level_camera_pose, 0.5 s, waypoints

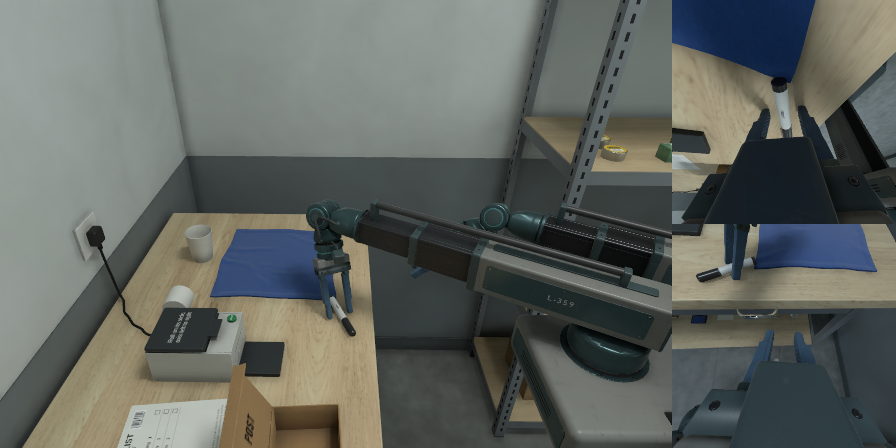R 206 702 918, -70 71 10, 13 0 99, 29. L 9 752 815, 15 91 -38, 93 0 38, 41. Camera 766, 0 53 85, 100 0 0
R552676479430571510513500599029 L502688454515591462593500538041

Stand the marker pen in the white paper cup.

R552676479430571510514500599029 L502688454515591462593500538001
